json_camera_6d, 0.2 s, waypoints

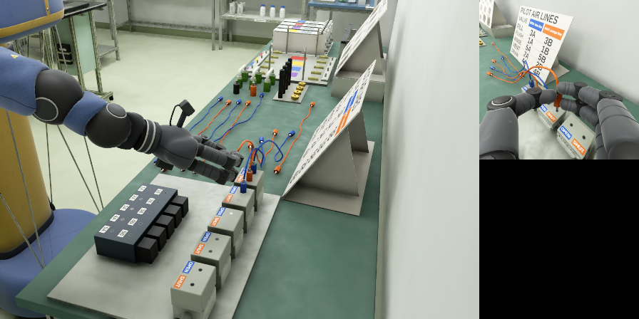R -14 4 879, 79 23 56, 43 44 -79, 1, tips 0 -15 160, 15 5 160, -15 12 161. Camera 622, 2 -87 -49
{"arm": {"position": [-0.014, 0.004, 0.879], "rotation": [0.431, -0.868, -0.248, 0.427, 0.438, -0.791], "gripper": 0.001, "thumb": [0.000, -0.015, 0.160], "index": [0.015, 0.005, 0.160], "middle": [-0.015, 0.012, 0.161]}}

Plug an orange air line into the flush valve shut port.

{"arm": {"position": [-0.001, 0.031, 0.896], "rotation": [0.128, -0.895, -0.427, 0.421, 0.439, -0.794], "gripper": 0.000, "thumb": [0.000, 0.003, 0.147], "index": [0.015, -0.009, 0.151], "middle": [-0.015, -0.004, 0.152]}}
